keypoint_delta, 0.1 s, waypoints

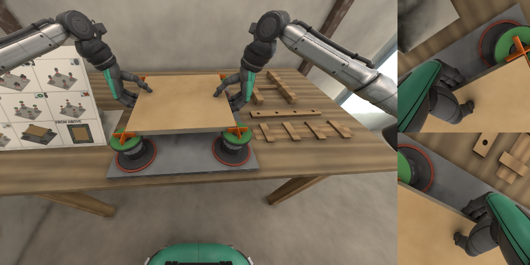R 71 268 383, -77 63 11, 63 78 0, 21, tips 17 30 122, 22 68 126, 4 64 127, -12 67 122, -27 78 109. L -185 269 408, 77 61 19, 61 -79 7, 20, tips 17 -28 123, 21 -65 126, 5 -62 127, -12 -64 122, -28 -75 109. Base. Head 0 32. Camera 369, 0 76 65, 100 0 0

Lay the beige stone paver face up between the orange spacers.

R500501496509510501491488501t500501500i500499500m500499500r500499500l500501500 L501501497492510500508488502t500499500i500501500m500500501r500499500l500499500 B500500500 E500502
